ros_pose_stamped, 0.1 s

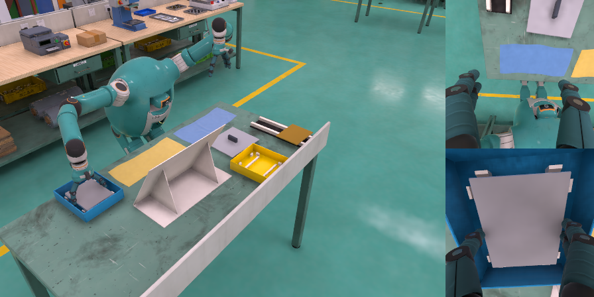R 420 -692 37, -2 1 -100, 2 100 1, 124, tips 0 -66 146, 12 75 146, -12 75 146. L 440 176 310, 0 0 -100, 0 -100 0, 126, tips 0 75 145, 12 -74 147, -12 -74 147. Base. Camera 1561 -1235 1052, -50 65 -57, 79 61 0
right_pose: {position: {x: 0.4201, y: -0.6918, z: 0.0372}, orientation: {x: -0.009, y: -1.000, z: -0.005, w: 0.010}}
right_gripper: {position: 0.1240}
right_thumb: {thumb_x: 0.0000, thumb_y: -0.0660, thumb_z: 0.1463}
right_index: {index_x: 0.0115, index_y: 0.0749, index_z: 0.1460}
right_middle: {middle_x: -0.0115, middle_y: 0.0754, middle_z: 0.1458}
left_pose: {position: {x: 0.4399, y: 0.1757, z: 0.3098}, orientation: {x: -1.000, y: -0.001, z: -0.001, w: 0.000}}
left_gripper: {position: 0.1261}
left_thumb: {thumb_x: 0.0000, thumb_y: 0.0751, thumb_z: 0.1454}
left_index: {index_x: 0.0115, index_y: -0.0741, index_z: 0.1465}
left_middle: {middle_x: -0.0115, middle_y: -0.0741, middle_z: 0.1465}
base: {forward: 0.0000, left: 0.0000, turn_left: 0.000}

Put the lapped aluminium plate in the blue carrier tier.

right_pose: {position: {x: 0.4201, y: -0.6920, z: 0.0324}, orientation: {x: -0.010, y: -1.000, z: -0.003, w: 0.009}}
right_gripper: {position: 0.1094}
right_thumb: {thumb_x: 0.0000, thumb_y: -0.0287, thumb_z: 0.1476}
right_index: {index_x: 0.0115, index_y: 0.0434, index_z: 0.1530}
right_middle: {middle_x: -0.0115, middle_y: 0.0538, middle_z: 0.1518}
left_pose: {position: {x: 0.4390, y: 0.1749, z: 0.3028}, orientation: {x: -1.000, y: -0.001, z: -0.001, w: -0.001}}
base: {forward: 0.0000, left: -0.0001, turn_left: 0.000}
